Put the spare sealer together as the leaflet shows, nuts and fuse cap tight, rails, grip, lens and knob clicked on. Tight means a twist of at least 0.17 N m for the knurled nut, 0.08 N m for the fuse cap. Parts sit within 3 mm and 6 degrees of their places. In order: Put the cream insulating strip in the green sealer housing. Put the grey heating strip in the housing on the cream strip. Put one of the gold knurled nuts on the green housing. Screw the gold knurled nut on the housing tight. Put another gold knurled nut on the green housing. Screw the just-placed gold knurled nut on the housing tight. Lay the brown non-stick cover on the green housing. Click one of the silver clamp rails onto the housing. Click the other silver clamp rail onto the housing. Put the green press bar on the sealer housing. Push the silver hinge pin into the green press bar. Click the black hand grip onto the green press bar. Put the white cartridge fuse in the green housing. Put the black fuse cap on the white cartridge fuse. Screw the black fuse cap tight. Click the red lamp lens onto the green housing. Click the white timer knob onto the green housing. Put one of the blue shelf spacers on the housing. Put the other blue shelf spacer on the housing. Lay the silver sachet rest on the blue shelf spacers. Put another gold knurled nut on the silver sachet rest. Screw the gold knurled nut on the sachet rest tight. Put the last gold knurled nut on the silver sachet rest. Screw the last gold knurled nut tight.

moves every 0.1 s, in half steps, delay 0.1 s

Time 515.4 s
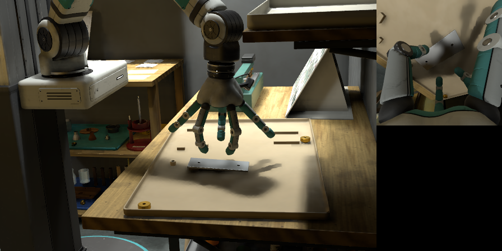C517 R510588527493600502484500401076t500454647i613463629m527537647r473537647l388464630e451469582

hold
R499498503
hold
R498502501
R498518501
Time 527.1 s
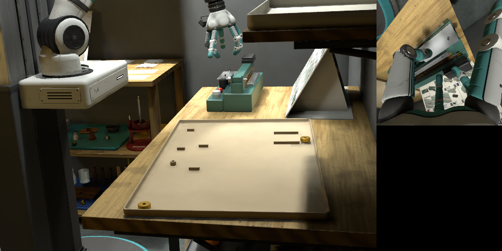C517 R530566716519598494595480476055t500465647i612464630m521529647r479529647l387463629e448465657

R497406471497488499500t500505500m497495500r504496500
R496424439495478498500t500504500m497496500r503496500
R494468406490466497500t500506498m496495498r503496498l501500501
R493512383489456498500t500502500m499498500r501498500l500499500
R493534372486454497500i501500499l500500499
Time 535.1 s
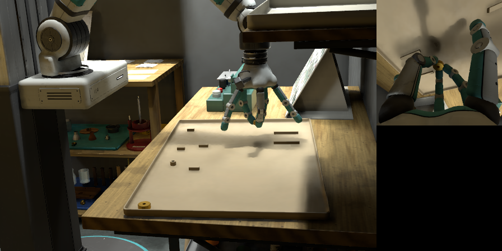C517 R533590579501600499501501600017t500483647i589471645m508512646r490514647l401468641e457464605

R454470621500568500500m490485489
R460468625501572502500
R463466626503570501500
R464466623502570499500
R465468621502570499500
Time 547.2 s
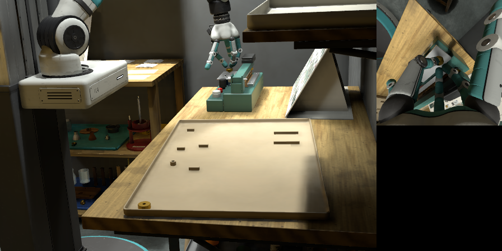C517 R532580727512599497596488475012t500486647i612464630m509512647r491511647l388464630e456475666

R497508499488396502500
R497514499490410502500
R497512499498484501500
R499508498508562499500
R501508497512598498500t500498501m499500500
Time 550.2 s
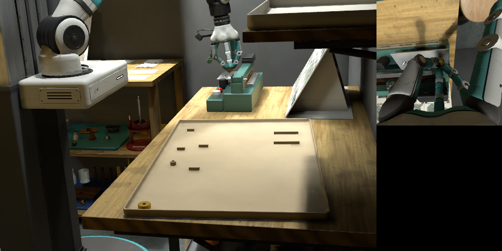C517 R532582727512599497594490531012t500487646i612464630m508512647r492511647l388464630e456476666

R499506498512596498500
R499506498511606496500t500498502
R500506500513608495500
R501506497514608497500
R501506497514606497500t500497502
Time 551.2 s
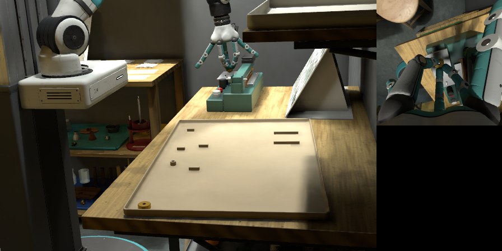C517 R532582727511599497501496400013t500485647i612464630m508512647r493512646l388464630e456476666

R499486498492422501500
R499488498488400502500t500501500
R497494499488396502500t500502499
R497498499488396502500
R497496499488396502500
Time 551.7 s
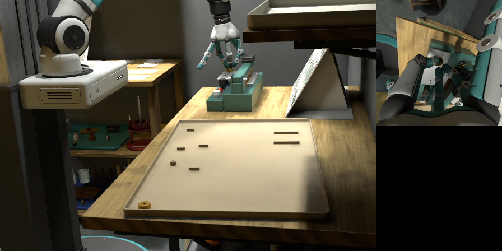C517 R532580727512599497577489438013t500485647i612464630m508512647r491511647l388464630e456475666

R497496499486396503500
R499500498486396503500t500501500
R499508498488396502500
R497514499490406502500
R497512497498474501500
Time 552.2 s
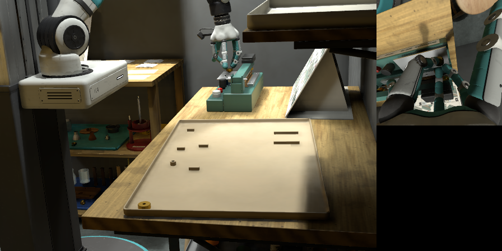C517 R532581727512599497597489521012t500487647i612464630m508512647r491511647l388464630e456476666

R499510496506556498500t500499500
R501508497510598498500t500497501
R500508500512606498500
R501508497513606495500t500496502
R501508497513606495500
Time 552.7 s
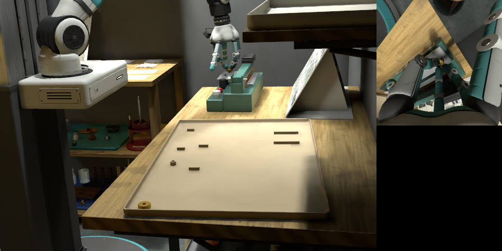C517 R531582727512599497592488464011t500488645i612464630m508512647r491511647l388464630e456476666

R501508497514608497500t500495503
R499508498514608497500r500501500
R499508498513606495500t500495503r501501500
R499506498511606496500t500495503
R499502498508568499500
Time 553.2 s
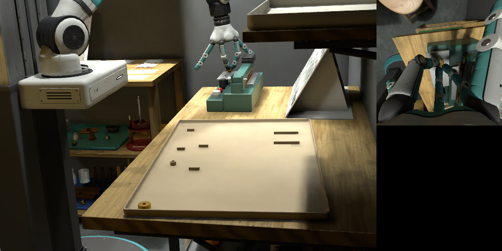C517 R532582727512599497520495402011t500487646i612464630m508512647r492511646l388464630e456476666

R499494498498484501500t500495503
R499488498490422502500t500496502r499500500
R497488499488400502500t500499500
R497492499488396502500t500503498
R497496499488396502500
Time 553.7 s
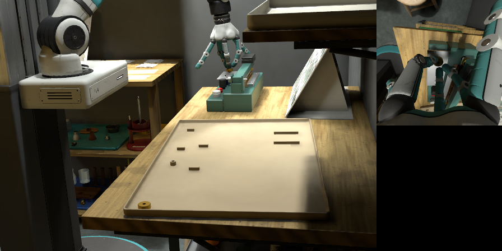C517 R532580727512599497564490424014t500483648i612464630m508512647r492512647l388464630e456475666

R499498498488396502500
R499498498486396503500t500502499
R497500499486396503500
R497508499489396504500
R497516499489406504500
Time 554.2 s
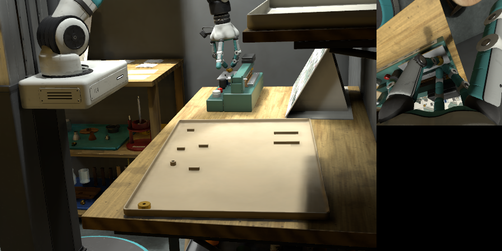C517 R532581727512599497599488513012t500486647i612464630m508512647r492512647l388464630e456476666

R499512496496474501500
R499508496506556498500t500499501
R501508497511598496500
R500508500513606495500t500497502
R502508499514606497500
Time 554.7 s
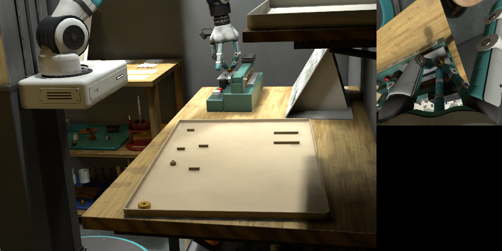C517 R531582727512599497595488473011t500488645i612464630m508512647r492512647l388464630e456476666

R501508497514606497500
R501508497513608495500t500496503
R501508497511608496500t500495503
R501506497512606498500
R500506496514606497500t500494503r500499500
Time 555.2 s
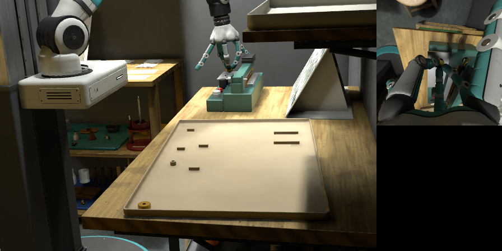C517 R532582727512599497529494405011t500488646i612464630m508512647r492512646l388464630e456476666

R499502498507568497500
R499494498497486499500t500494503
R499488498490422502500
R499488498488398502500t500499500
R497492499488396502500t500503498
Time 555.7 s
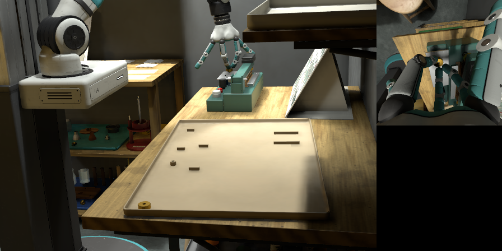C517 R532581727512599497538492408015t500482649i612464630m508512647r492511647l388464630e456476666

R497496499488396502500t500504498
R497498499488396502500
R497498499486396503500
R497498499488402502500
R497498499493440503500
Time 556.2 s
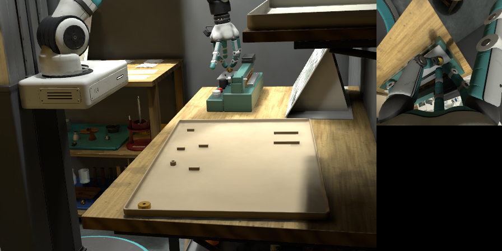C517 R532580727512599497598487482012t500486647i612464630m508512647r492511647l388464630e456475666

R499498496498480501500
R499498498
hold
R497500499498494501500
R497508499494456500500
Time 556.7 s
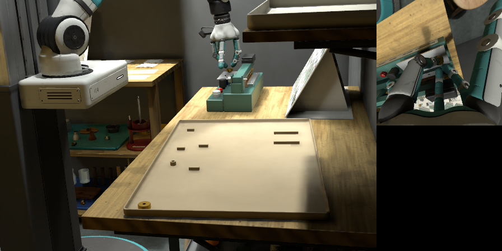C517 R532580727512599497599488501012t500486647i612464630m508512647r492511647l388464630e456475666

R497514499492426501500
R497510499498478501500
R499510496506556500500
R501508497512598498500
R502508499513606495500
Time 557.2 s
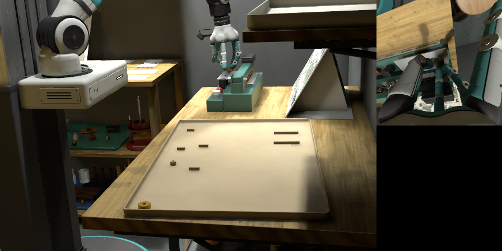C517 R531582727512599497599488492011t500488646i612464630m508512647r492511647l388464630e456476666

R500508500513606495500t500497502
R499508498514606497500
R501508497514608497500r501500500
R501508497512608498500t500496503
R501508497512606498500t500495503
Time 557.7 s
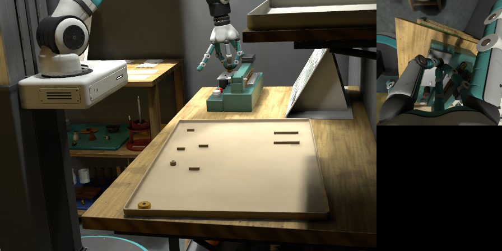C517 R532582727512599497547492412011t500488646i612464630m508512647r492511647l388464630e456476666

R501506497514606497500
R499502498509566496500t500495502
R499494498497484499500r500499500
R497488499490422502500r499499500
R497488499488400502500t500501499
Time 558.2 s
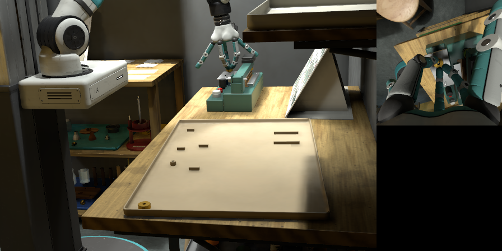C517 R532581727512599497529493405014t500483648i612464630m508512647r492512647l388464630e456476666

R497492499488396502500t500503499
R499498498488396502500t500503499
R499498498486396503500t500502499
R497498497486396503500
R497498499488396502500
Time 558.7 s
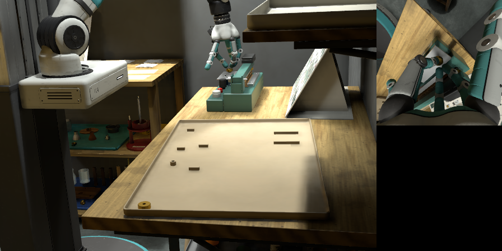C517 R532580727512599497592487464012t500486647i612464630m508512647r492511647l388464630e456475666

R497506499488396502500
R497516499488406502500
R497514499496476501500
R501508497506556500500
R501508497512596498500
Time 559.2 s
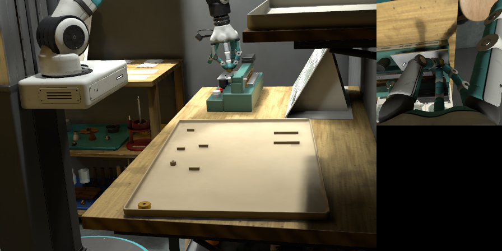C517 R531582727512599497597489521011t500488645i612464630m508512647r492511647l388464630e456476666

R500508500513606495500t500498502
R500508500513608495500t500497502
R501508497514608497500
R501508497514606497500
R501508497514606497500t500495503
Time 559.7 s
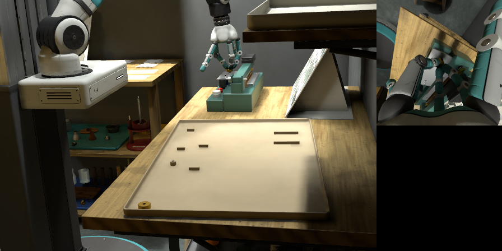C517 R531582727512599497571490430011t500488645i612464630m508512647r492512647l388464630e456476666

R501506497512606498500
R501506497512608498500
R499502498507568497500
R499494498497484499500t500496502r499499500
R497488499492422501500t500497501
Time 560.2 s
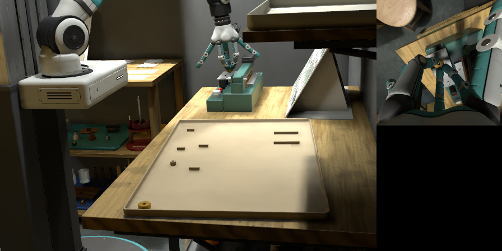C517 R532582727512599497504496400013t500485648i612464630m508512647r493512646l388464630e456476666

R497488499488400502500t500499500
R499492498488396502500t500502499
R497496499488396502500t500503498
R497498499488396502500
R497498499486396503500
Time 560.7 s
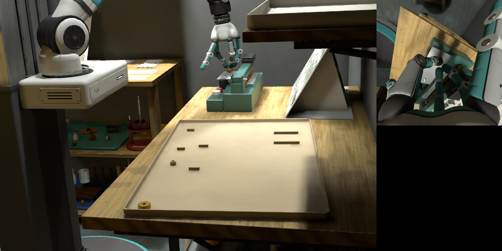C517 R532580727512599497588488454013t500485647i612464630m508512647r492511646l388464630e456475666

R499500498486396503500
R499508498488396502500
R497514499488406502500
R497512499496474501500
R499508498506556500500
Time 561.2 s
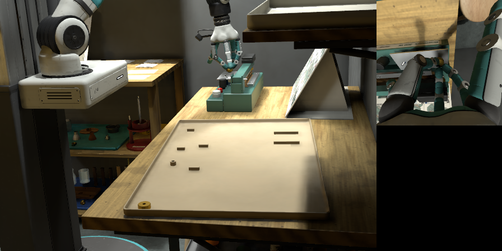C517 R532582727512599497594489531011t500487645i612464630m508512647r492511646l388464630e456476666

R499508498512598498500t500498502
R499508498513606495500
R501508497513606495500
R501508497514606497500t500496503
R501508497514608497500
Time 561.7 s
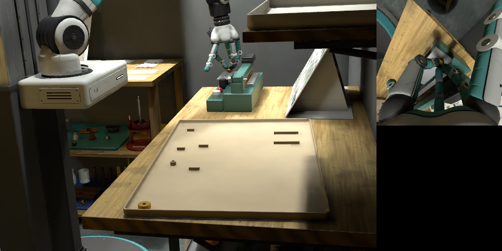C517 R531582727512599497578489438011t500488645i612464630m508512647r491511647l388464630e456476666

R501508497514608497500
R501508497511606496500t500495503
R501506497511606496500t500494503r501500500
R499502498507568497500
R499494498498484501500
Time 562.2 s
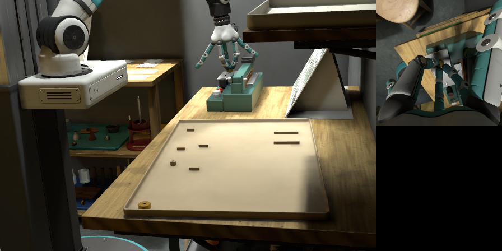C517 R532582727512599497501497400013t500485648i612464630m508512647r492512646l388464630e456476666

R499488498490422502500
R499488498488400502500t500501500
R497492499488396502500t500503499
R497496499488396502500t500503498
R497498499488396502500
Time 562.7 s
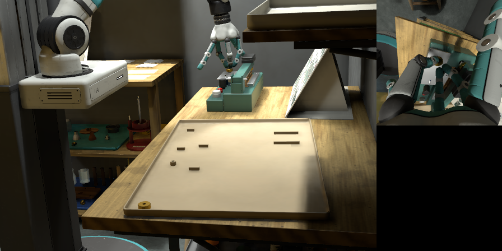C517 R532580727512599497577488438013t500485648i612464630m508512647r492512647l388464630e456475666

R497498499486396503500
R499498498488402502500
R497498499493440503500
R497498499498480501500
R497498499
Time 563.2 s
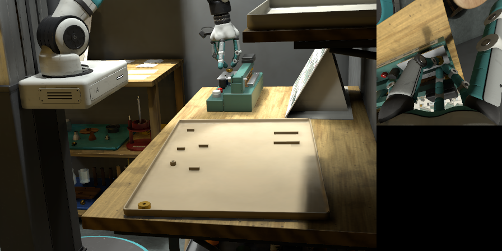C517 R532580727512599497599488500012t500486647i612464630m508512647r492512647l388464630e456475666

R499496498500500500500
hold
R497498499
R497500499500494500500
R497508499494456500500
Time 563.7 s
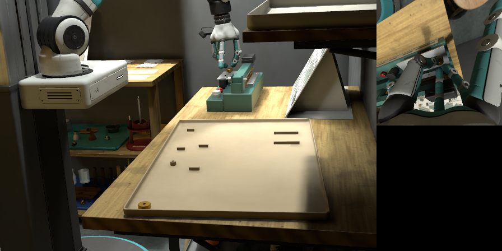C517 R532581727512599497599488502012t500486647i612464630m508512647r492512647l388464630e456475666

R497516497490426502500
R497512499498478501500
R499510496508558499500
R499508498512598498500
R500508500512606498500
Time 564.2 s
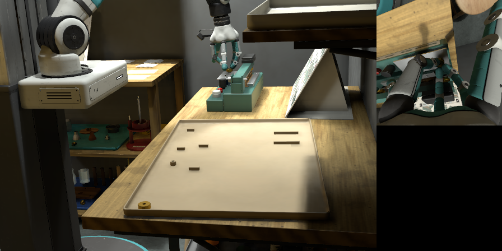C517 R531582727512599497599488492011t500488645i612464630m508512647r492512647l388464630e456476666

R499508498511606496500t500497502
R501508497513606495500t500496503
R501508497513606495500r500499500
R501508497514606497500
R499508498514606497500t500495503
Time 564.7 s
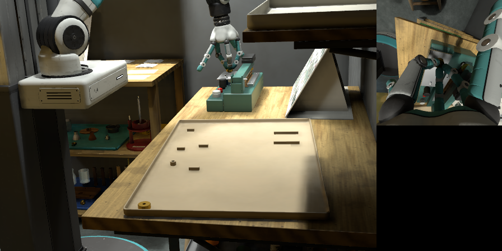C517 R532582727512599497547492412011t500488646i612464630m508512647r492512647l388464630e456476666

R499508498512608498500
R499504498507568497500t500495503
R499494498498484501500
R499488498490420502500t500497501r498499500
R499490498488400502500t500500499
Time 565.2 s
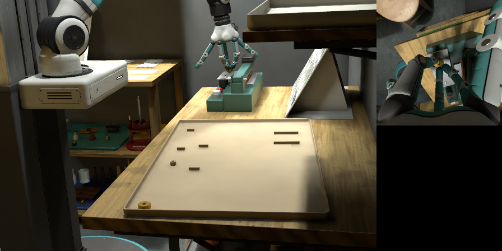C517 R532581727512599496529493405014t500483649i612464630m508512647r492511647l388464630e456476666

R497494499488396502500t500502498
R497496499488396502500t500503498
R497496499488396502500
R497496499488396502500
R497500499486396503500t500501500
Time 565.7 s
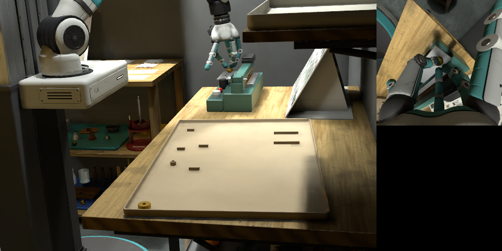C517 R532581727512599497592487464013t500485647i612464630m508512647r491511646l388464630e456475666

R499508498486396503500r501500500
R499516498489406504500
R497512497496476501500
R499510496506556498500
R501508497512596498500t500498501
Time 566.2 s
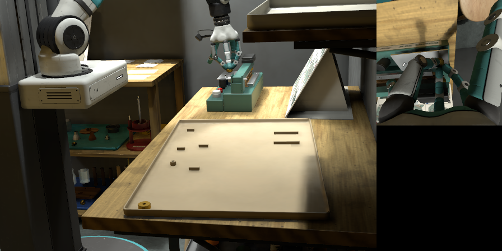C517 R531582727512599497599488512011t500488646i612464630m508512647r493511646l388464630e456476666

R501508497514606497500r499500500
R499508498514608497500t500497501
R499508498513608495500t500497502
R499508498511606496500r498500501
R499508498514606497500
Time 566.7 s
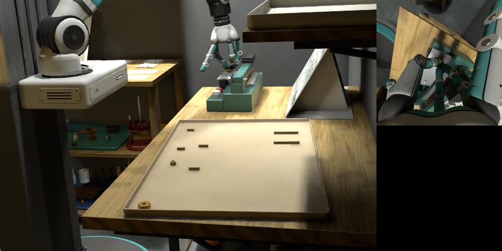C517 R532582727512599497571489430011t500487646i612464630m508512647r493511646l388464630e456476666

R499508498514606497500t500497502
R499508498514608497500
R499502498508568499500t500496502
R499494498498484501500
R497488499490422502500
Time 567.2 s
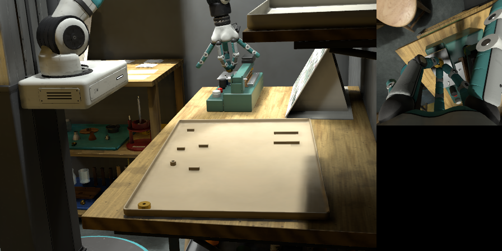C517 R532582727512599497504496400013t500485647i612464630m508512647r492511647l388464630e456476666

R497488499488400502500t500500499
R497494499488396502500t500502499r501500500
R499498498488396502500
R499498498488396502500
R497496499488396502500
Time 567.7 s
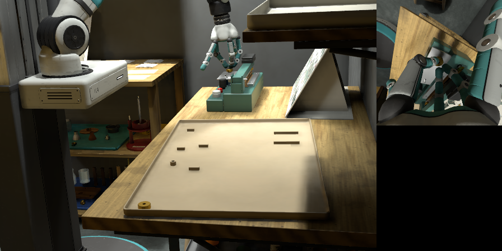C517 R532581727512599497583488446013t500485647i612464630m508512647r491511647l388464630e456475666

R497498499486396503500
R497508499486396503500
R497516499489404504500
R497512499498474501500
R500508496506556498500
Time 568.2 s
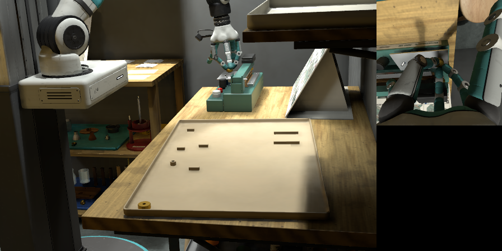C517 R531582727512599497595489528012t500487646i612464630m508512647r492512647l388464630e456476666

R501508497512598498500
R500508500514606497500
R501508497513608495500
R501508497511608496500
R501508497512606498500t500497502
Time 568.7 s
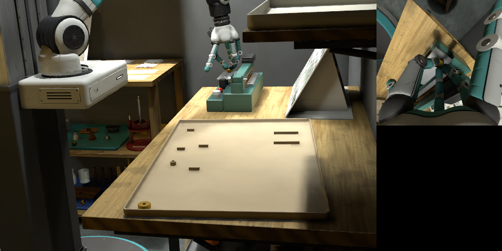C517 R531582727512599497583488446011t500487646i612464630m508512647r492511647l388464630e456476666

R501508497514606497500
R499508498513608495500r500500499
R499508498513608495500
R499502498508566499500
R499492498498484501500
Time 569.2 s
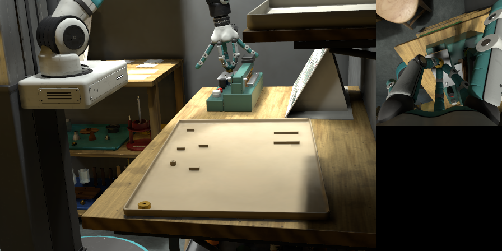C517 R532582727512599497501496400012t500486647i612464630m508512647r492512646l388464630e456476666

R499488498492422501500t500497501r499499501
R497488499488400502500t500498501
R499492498488396502500t500501500
R499496498488396502500t500502499
R497498499486396503500
